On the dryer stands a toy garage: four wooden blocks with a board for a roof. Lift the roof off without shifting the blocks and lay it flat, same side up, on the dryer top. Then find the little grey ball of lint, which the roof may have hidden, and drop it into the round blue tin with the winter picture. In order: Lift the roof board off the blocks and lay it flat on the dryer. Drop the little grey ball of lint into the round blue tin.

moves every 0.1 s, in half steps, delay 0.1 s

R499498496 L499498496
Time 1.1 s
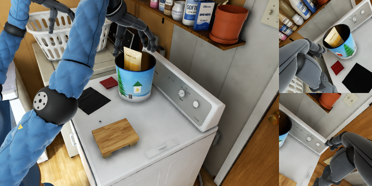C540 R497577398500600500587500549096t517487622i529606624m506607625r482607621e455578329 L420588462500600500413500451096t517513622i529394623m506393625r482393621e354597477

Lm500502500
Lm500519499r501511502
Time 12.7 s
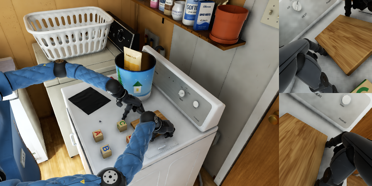C540 R535694401497600508590499544064t515492622i529603625m506544575r487540567e483640313 L500692432499600491406496465067t517513622i528403626m506456575r487460567e404637458

R480492525t517502501i501508496 Li500499500
Ri501508496
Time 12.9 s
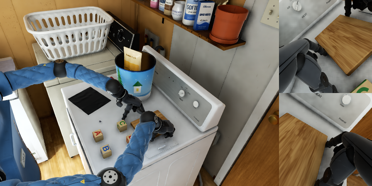C540 R535694401497600508590499544064t515492622i529603624m506544575r487540567e483640313 L500692432499600491406496465067t517513622i528403626m506456575r487460567e404637458

Ri501508496
Ri501508496
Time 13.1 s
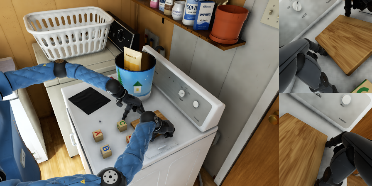C540 R535694401497600508590500544065t515492622i529603624m506544575r487540567e483640313 L500692432499600491406496465067t517513622i528404626m506456575r487460567e404637458

Ri501508496
hold
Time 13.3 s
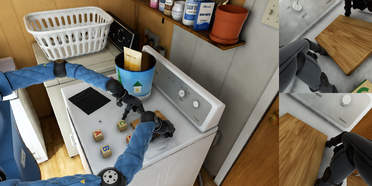C540 R535694401496600508590500544065t515492623i529604624m506544575r487540567e483640313 L500692432499600491406496465067t517513622i528404626m506456575r487460567e404637458

hold
hold
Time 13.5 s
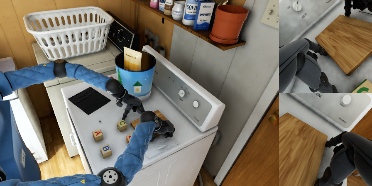C540 R535694401496600508590500544065t515493623i529604624m506544575r487540567e483640313 L500692432499600491406496465067t517513622i528404626m506456575r487460567e404637458

hold
Ri501507496 Li500498499
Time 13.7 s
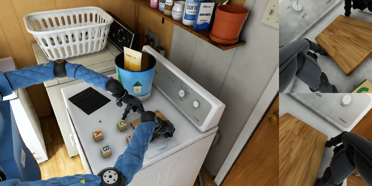C540 R535694401496600508590500544065t515493623i529604624m506544575r487540567e483640313 L500692432499600491406496465067t517513622i528404626m506456575r487460567e404637458

Ri501507496
Ri501507496
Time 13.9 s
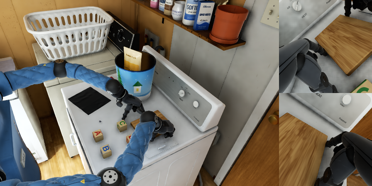C540 R535694401496600508590500544065t515493623i529604624m506544575r487540567e483640313 L500692432499600491406496465067t517513622i528404626m506456575r487460567e404637458

Ri501507496 Li500500501
Ri501507496 Li500501501
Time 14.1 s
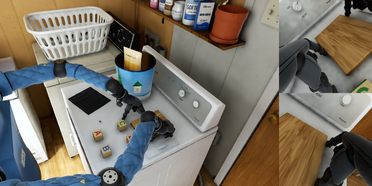C540 R535694401496600508590500544065t515493623i529604624m506544575r487540567e483640313 L500692432499600491406496465067t517513622i528403625m506456575r487460567e404637458

Ri501507496 Li500499500
Li500498499
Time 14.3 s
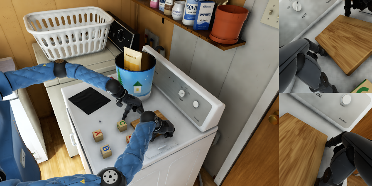C540 R535694401496600508590500544065t515493623i529604624m506544575r487540567e483640313 L500692432499600491406496465066t517513622i528404626m506456575r487460567e404637458

R483492522 L499498470i500496499
R488494514 L495500480i500496499
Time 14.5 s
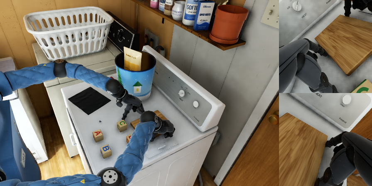C540 R534694401496600508590500544065t515493623i529605624m506544575r487540567e483640313 L500692432499600492406496465066t517513622i528405626m506456575r487460567e404637458

R496494504 L490500493
R504494493i501506497 L486502508i500496499
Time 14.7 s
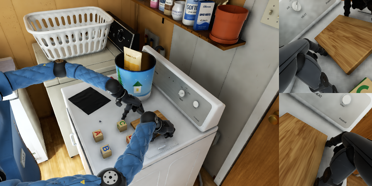C540 R535694400496600508589500545066t518492623i529606623m506544575r487540567e483640312 L499692432499600491406496466067t517513622i528402626m506456575r487460567e404638459

R510496485i500501500 L484502518i500498499
R513496482t508502500i500496502 L484500524e486500514
